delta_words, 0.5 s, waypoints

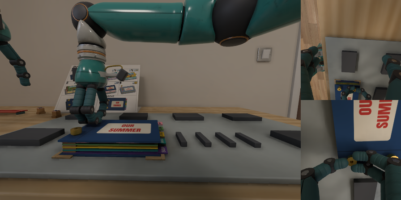R -136 83 262, 0 100 0, 0 0 -100, 5, tips 0 -13 128, 12 11 130, -12 7 129. L -354 -24 236, 0 100 -1, 1 1 100, 124, tips 0 71 146, 12 -70 147, -12 -70 146. Base. Head 1 6. Camera 120, 0 10 99, 100 0 0

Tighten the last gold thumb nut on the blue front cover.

R left 1 up 1 cw 61 close 5t500512492i500488493m500491496 L right 0 close 1t500500500i500501500m500500500 B500500500 E501500
